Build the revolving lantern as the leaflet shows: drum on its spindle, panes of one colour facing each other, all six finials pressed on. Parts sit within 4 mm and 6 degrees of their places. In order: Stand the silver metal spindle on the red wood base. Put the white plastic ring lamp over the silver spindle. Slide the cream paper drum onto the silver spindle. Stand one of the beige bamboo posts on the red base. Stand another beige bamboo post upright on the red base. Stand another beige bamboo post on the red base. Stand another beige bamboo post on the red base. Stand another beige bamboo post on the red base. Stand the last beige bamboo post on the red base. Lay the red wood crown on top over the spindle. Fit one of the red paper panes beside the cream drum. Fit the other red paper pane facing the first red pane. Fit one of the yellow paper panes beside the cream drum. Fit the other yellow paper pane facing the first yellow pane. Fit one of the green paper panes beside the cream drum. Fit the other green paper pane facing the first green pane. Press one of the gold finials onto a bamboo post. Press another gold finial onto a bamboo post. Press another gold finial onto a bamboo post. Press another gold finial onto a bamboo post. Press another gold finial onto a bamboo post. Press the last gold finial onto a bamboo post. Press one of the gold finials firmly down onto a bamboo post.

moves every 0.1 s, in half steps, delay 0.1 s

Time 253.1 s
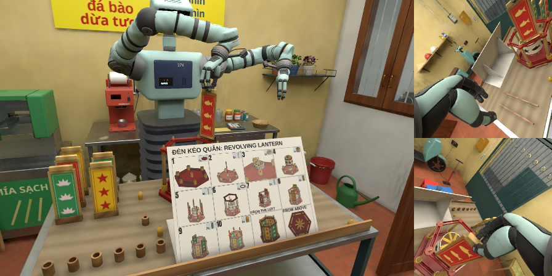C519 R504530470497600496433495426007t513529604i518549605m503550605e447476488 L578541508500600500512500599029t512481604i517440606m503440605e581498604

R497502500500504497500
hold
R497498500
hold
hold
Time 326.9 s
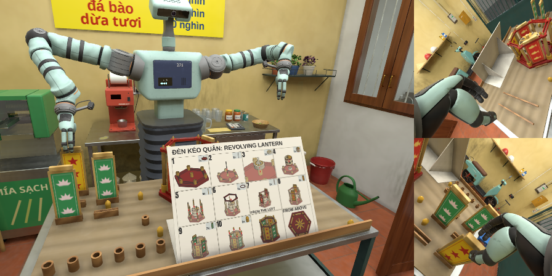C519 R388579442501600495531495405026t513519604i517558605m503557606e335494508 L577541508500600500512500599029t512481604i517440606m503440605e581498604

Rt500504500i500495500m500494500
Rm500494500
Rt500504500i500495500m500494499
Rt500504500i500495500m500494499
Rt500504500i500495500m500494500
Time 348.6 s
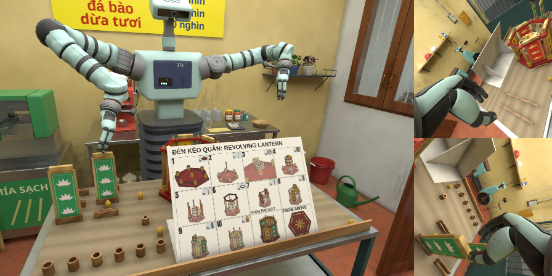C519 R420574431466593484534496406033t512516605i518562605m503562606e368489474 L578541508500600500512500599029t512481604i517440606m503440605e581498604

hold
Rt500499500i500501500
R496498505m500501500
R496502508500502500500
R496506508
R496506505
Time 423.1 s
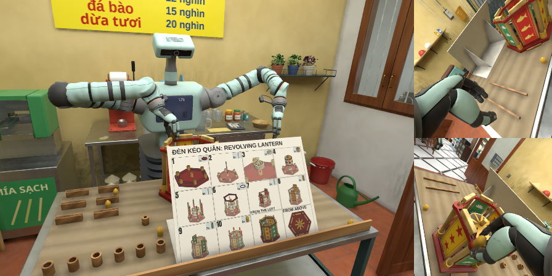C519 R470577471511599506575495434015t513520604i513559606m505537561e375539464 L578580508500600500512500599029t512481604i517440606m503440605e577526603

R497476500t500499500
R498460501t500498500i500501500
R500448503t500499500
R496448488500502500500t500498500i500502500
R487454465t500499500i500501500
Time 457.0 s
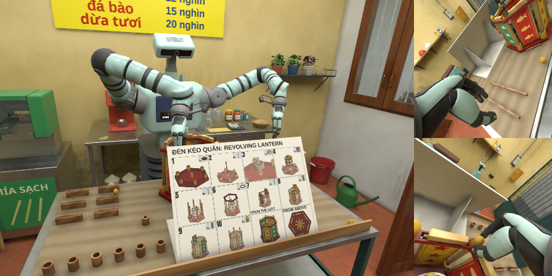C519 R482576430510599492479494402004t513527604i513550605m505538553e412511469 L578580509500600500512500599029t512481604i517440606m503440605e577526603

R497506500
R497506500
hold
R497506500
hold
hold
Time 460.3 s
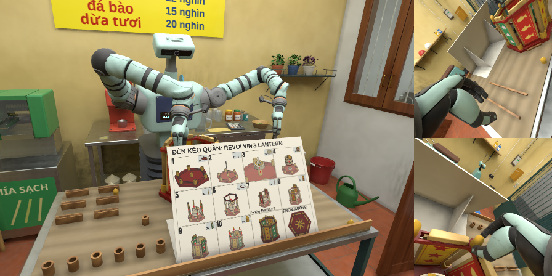C519 R483576430510599492479494402005t513526604i514549605m506538552e412511469 L578580509500600500512500599029t512481604i517440606m503440605e577525603

R498498501
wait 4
R496500501
hold
hold
hold
Rt501506498i501495498
Rt501500500i500499500
Rt500499500i500501500
Rt500498500i500501500
Rt500498500i500502500
Rt500497500i500503500
hold
Rt500499500i500503500m500499504
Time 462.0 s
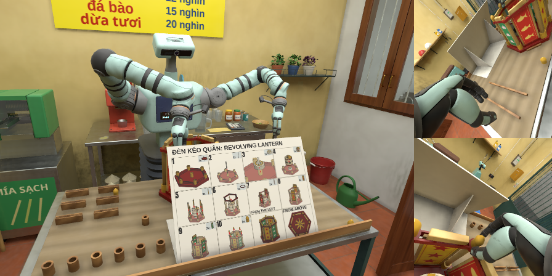C519 R482576430510599492479495402011t513522605i513553606m506538552e412511469 L578580508500600500512500599029t512481604i517440606m503440605e577525604

Rt500501500m500499505
Rm500500505
Rt500498500i499503500m500500503
hold
Rm500500502
Rt500499500
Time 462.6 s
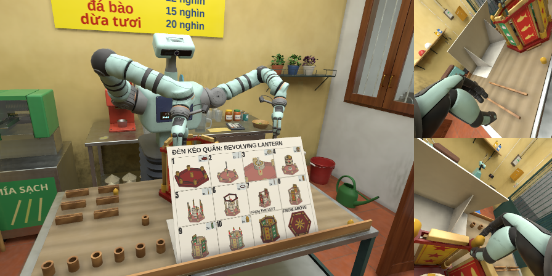C519 R482576430510599492479494402014t513520604i513558606m506537559e412511469 L578580508500600500512500599029t512481604i517440606m503440605e577525603

Rt500499500i500501500m500500502
Rm500500502
R498492501t500499500i500501500
R498480501m500500502
R497466502t500498500i500501500
R494454502
R485450503498504501500i500501500
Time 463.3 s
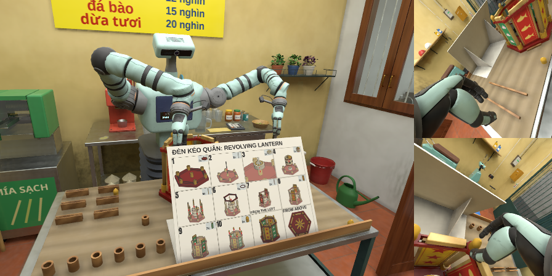C519 R483571430510599492479495402016t513519604i513560606m506537562e411508471 L578580508500600500512500599029t512481604i517440606m503440605e577525604

R470454506498512501500
R450466509500520500500t500499500i500501500
R429484511500526500500
R420496512500530500500
R422498514500532500500
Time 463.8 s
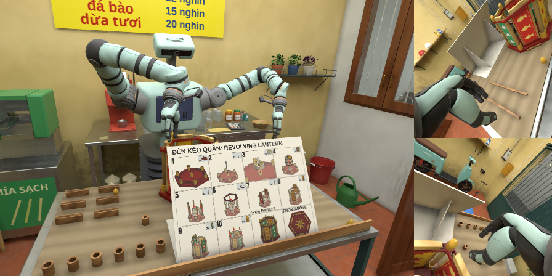C519 R470563431508599490463494407018t513518604i513561606m506537562e403502475 L578580509500600500512500599029t512481604i517440606m503440605e577525603

R422498514501532502500t500499500i500501500
R423498513501532502500
R423498513501532502500
R423496513501532502500
R422496514501532502500t500499500
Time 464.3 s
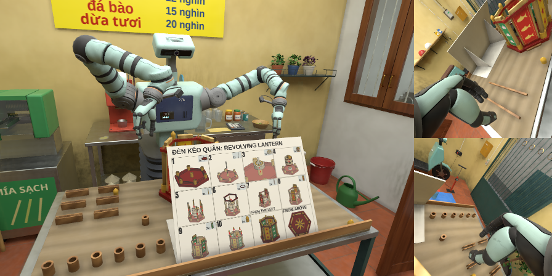C519 R449563434505599488437494422019t513517604i513562606m506537562e391500478 L578580508500600500512500599029t512481604i517440606m503440605e577525603

R420500512501532502500
R426508513501530502500
R439522514501526502500
R453542514500520500500
R467564516500514500500
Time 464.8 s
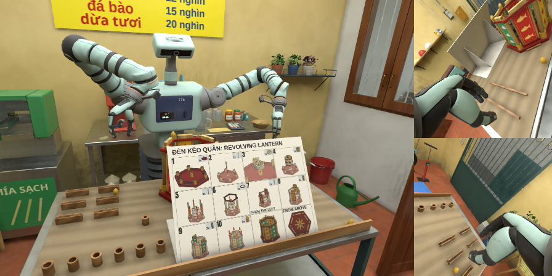C519 R430566437502599488419494442020t512516604i513562606m506537562e382502480 L578580509500600500512500599029t512481604i517440606m503440605e577526603

R479576515501510502500
R484580512501508502500
R484582509500506500500
R480584509500506500500
R478584511500506500500
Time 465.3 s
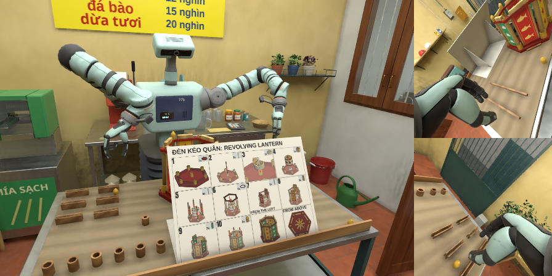C519 R425589440500599488414494449020t512516604i513562606m506537562e383511472 L578580508500600500512500599029t512481604i517440606m503440605e577525603

R481582511499506498500
R485574510500506497500
R490562507
R495548503500502500500
R497534502
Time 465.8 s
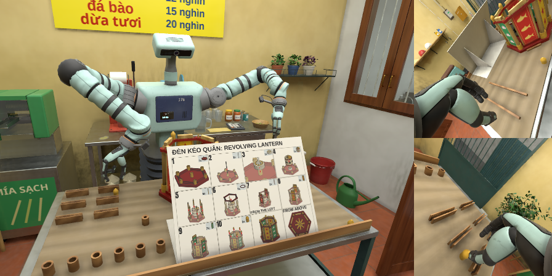C519 R421611441500599488411494454020t512516604i513562606m506537562e386522465 L578580508500600500512500599029t512481604i517440606m503440605e577525603

R498520501
hold
hold
hold
hold
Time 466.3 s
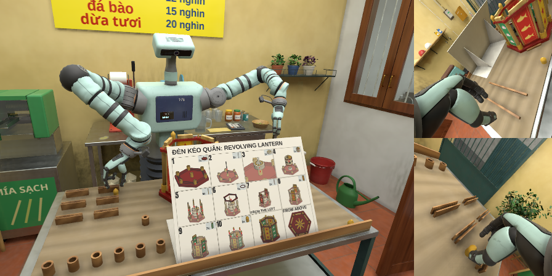C519 R421614441500599488411494454020t512516604i513562606m506537562e387524464 L578580508500600500512500599029t512481604i517440606m503440605e577525604

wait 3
R498498501
R498502504
R499506506t500501500
R499508506
R499508506
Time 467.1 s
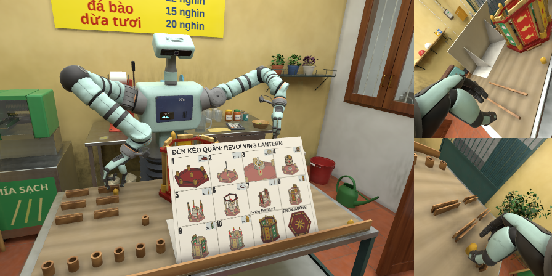C519 R422616442500599488411494454020t512517604i513562606m506537562e388525463 L578580508500600500512500599029t512481604i517440606m503440605e577525603

R499510506
R499510506i500498499
R498508504t500501500
R498508501i500499500
R498510501
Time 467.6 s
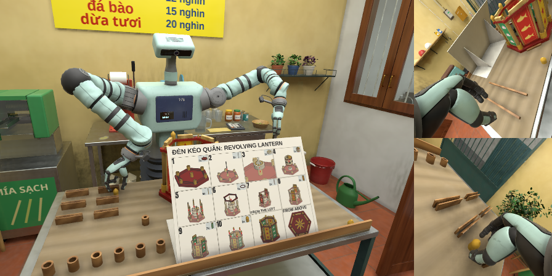C519 R422619443500599488411494454018t513518604i513560605m506537562e389527462 L578580508500600500512500599029t512481604i517440606m503440605e577525603

R498510504
R497508502t500503500i500497500
R498508501t500501500i500499500
R498506501
R498502501
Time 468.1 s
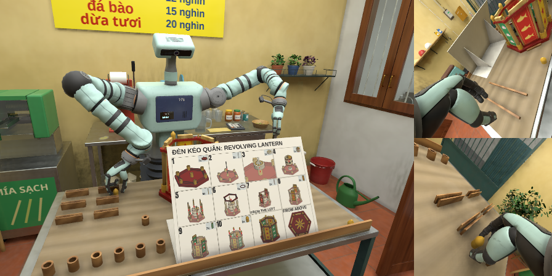C519 R422622443500599488411494454016t513519604i513559606m506537562e390529461 L578580508500600500512500599029t512481604i517440606m503440605e577525603

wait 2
Rt500502500i500497500
Rt500507500i500491500
Rt500510500i500490500
Rt500505499i500495499
Rt500500499i500497500
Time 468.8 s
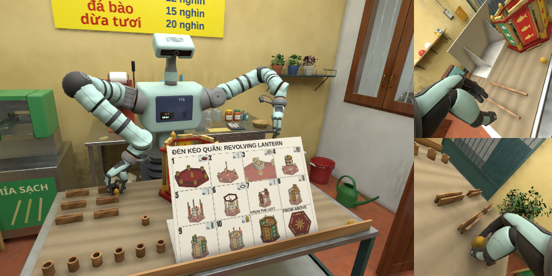C519 R422622443500599488411494454007t513525605i513552606m506537562e390529461 L578580508500600500512500599029t512481604i517440606m503440605e577525603

Rt500502499i501494498
Rt501507498i502490497m500500498
Rt501510498i502490497m500500497
Rt501511497
Rm500500497
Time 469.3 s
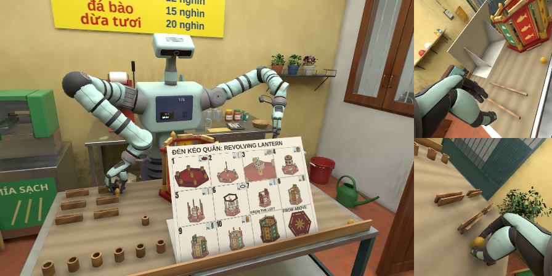C519 R422622443500599488411494454005t513525604i514550605m506537559e390529461 L578580508500600500512500599029t512481604i517440606m503440605e577525603

hold
Rt501509498m500500497
hold
hold
R497486500m500500498
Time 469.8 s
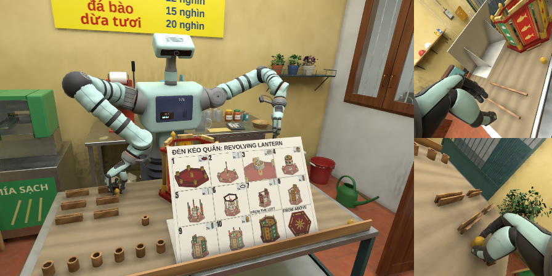C519 R422622443500599488411494454005t513526604i514550606m506537556e390529461 L578580508500600500512500599029t512481604i517440606m503440605e577525603

R496474501
R497464502
R498454504m500501498
R502440503
R510432503
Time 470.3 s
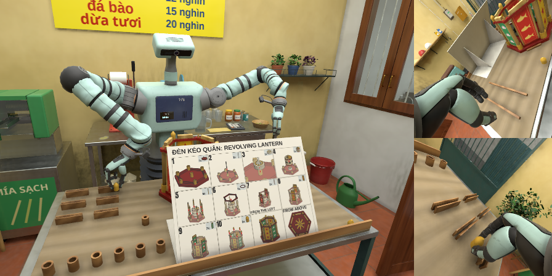C519 R422613443500599488412494454006t513526604i514550606m506537554e387522465 L578580508500600500512500599029t512481604i517440606m503440605e577525603

R516430501
R519430499
R520428501500502500500
R523428501
R523430501500502500500
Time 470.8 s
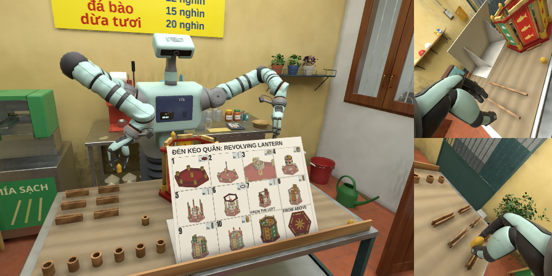C519 R428591443500599488411495454006t513526604i514550606m506538553e387511471 L578580508500600500512500599029t512481604i517440606m503440605e577526603

R520432501
R520432501500502500500
R523432501
R524434503500502500500t502509498
R524442503
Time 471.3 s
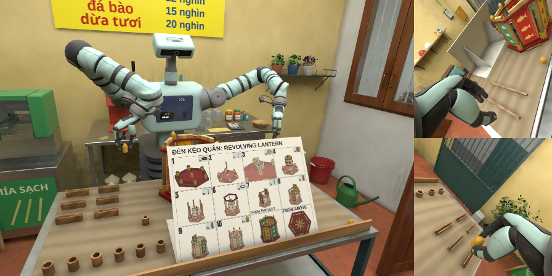C519 R434575443500599488410495456006t513526604i514550606m506538553e390502477 L578580508500600500512500599029t512481604i517440606m503440605e577525603

R538458505500504500500
R555474505
R565488505500504500500
R569494507
R570496509500504500500
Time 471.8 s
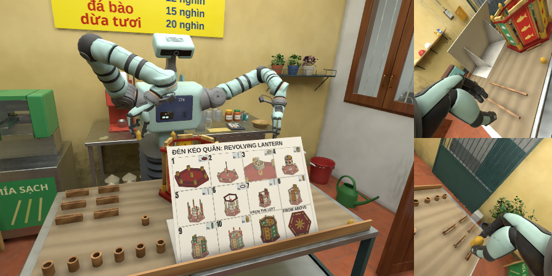C519 R448567445499599488409494459006t514526604i514550606m506538553e405499477 L578580509500600500512500599029t512481604i517440606m503440605e577526603

R566498510
R552504507499502498500
R538510505
R521516502
R508518501e512518486
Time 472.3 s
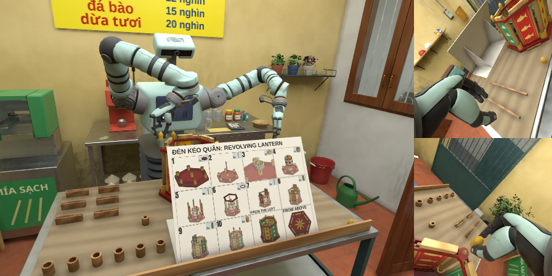C519 R464568447499599488408494461006t514526604i514550606m506538553e419502477 L578580509500600500512500599029t512481604i517440606m503440605e577525603

R501510502
hold
hold
hold
hold
hold
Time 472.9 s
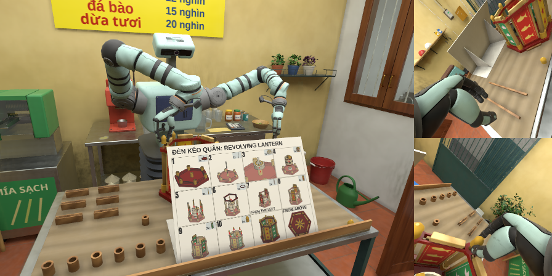C519 R465571447499599488408494461006t514526604i514550606m506538553e419503475 L578580509500600500512500599029t512481604i517440606m503440605e577525604

R496500501
hold
R495500503500500503500
R495500503
R495502503
R494502502
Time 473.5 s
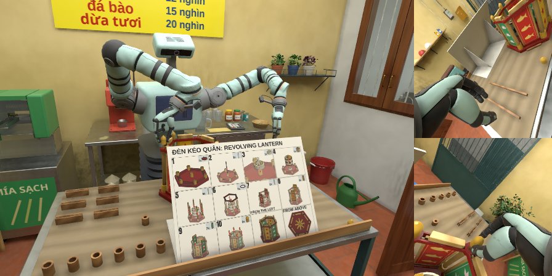C519 R464571447498599488408493461006t514526604i514550606m506538553e419503475 L578580509500600500512500599029t512481604i517440606m503440605e577525603

R494502502
R497504502
R497502502
R497502502
R496502501
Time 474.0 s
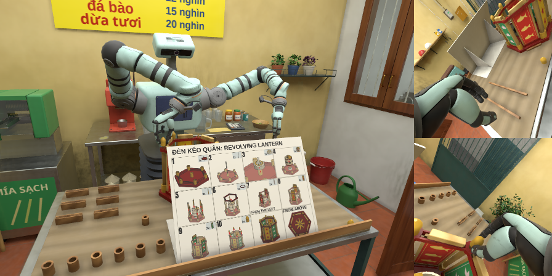C519 R464573447498599488408493461006t514526604i514550606m506538553e419504475 L578580508500600500512500599029t512481604i517440606m503440605e577525604

R497504500
R498504501
R498502501
R496502501
R496502501
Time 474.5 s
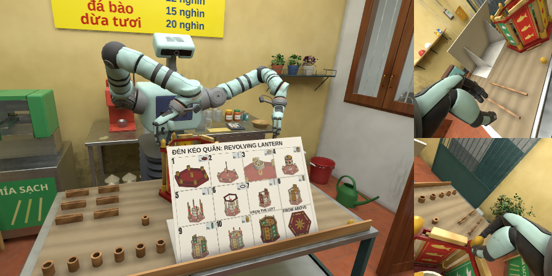C519 R464574447498599488408493461006t514526604i514550606m506538553e420505474 L578580508500600500512500599029t512481604i517440606m503440605e577525603

R497500502
R500500503
hold
hold
hold
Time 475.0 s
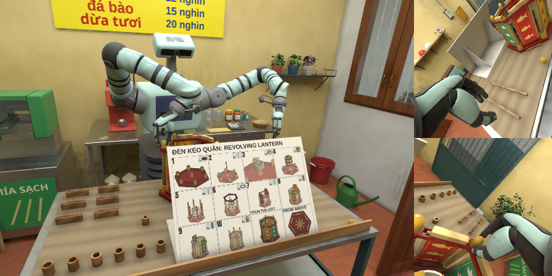C519 R464575447498599488408493461006t514526604i514550606m506538553e420505474 L578580509500600500512500599029t512481604i517440606m503440605e577525603

hold
R496498501
R494500502
hold
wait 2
Rt501513496i502486495
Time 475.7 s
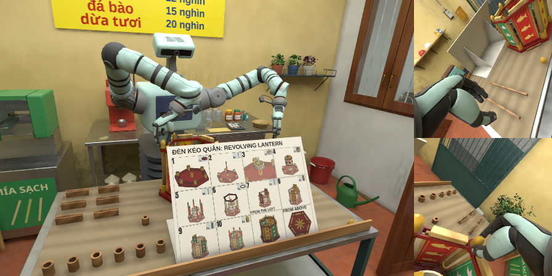C519 R464575447498599488408493461005t514526604i514550606m506538553e420505474 L578580509500600500512500599029t512481604i517440606m503440605e577525604

R498502501t501516494i502484493
R498504501t502518494i503482493
R498504501
R496504501
R496504501
R497504500i496482492
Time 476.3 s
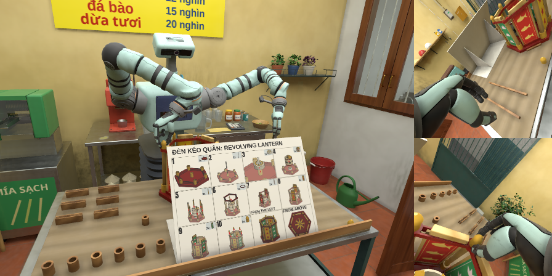C519 R464576447498599488408493461004t513527604i521549606m506538553e420506474 L578580509500600500512500599029t512481604i517440606m503440605e577526603

R497504500
R497506500t505517494i495482492
Rt507516494i493483492
Rt509515494
R499504498i500486494
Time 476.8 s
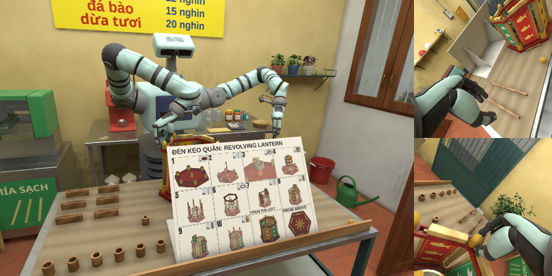C519 R464577448498599488408493461000t513534602i515543604m506538553e420506473 L578580509500600500512500599029t512481604i517440606m503440605e577526603

Rt502510497i502489495
R500504497
hold
Ri502490495
Rt501506498i501491496
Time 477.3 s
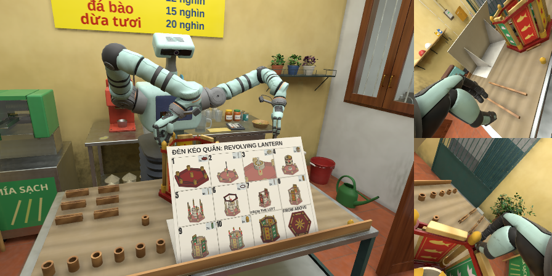C519 R464577448498599488408493461000t513536602i516543604m506538553e420506473 L578580509500600500512500599029t512481604i517440606m503440605e577526603

Rt501505499i500492497
Rt501504499
R498506497t501503499i501492497
R498504497t501501500i501494498
R499502498t501500500i500498499
R499500498t501499500i500496499
R499498498i500497499m500500501
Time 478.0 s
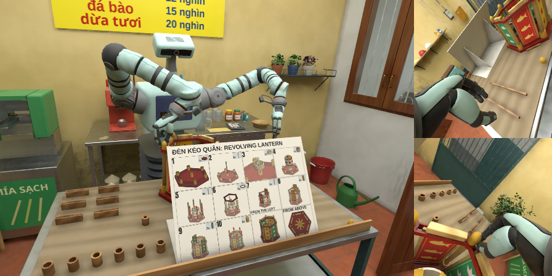C519 R464577448498599488408493461000t512535602i514544604m506538553e420506473 L578580509500600500512500599029t512481604i517440606m503440605e577526603

R500496500
R500494500t502499501m500499502
hold
R499494498
R499492498i500498499m500500501
